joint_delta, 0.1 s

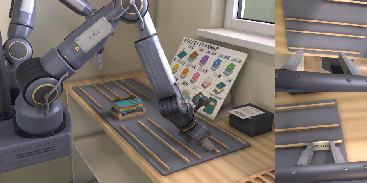R joints -3 51 -43 106 -56 -31 42, 550 -370 25, 65 0 -76, 0 -100 0, 39. L joints -1 18 -8 109 -22 53 7, 413 280 160, -1 0 -100, 1 -100 0, 85. Torso joints 480. Base. Camera -88 -1059 552, 45 82 -35, 88 -48 1

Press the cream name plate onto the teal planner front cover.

R496498496503498500503492 L500499500500500501500500 B500500500
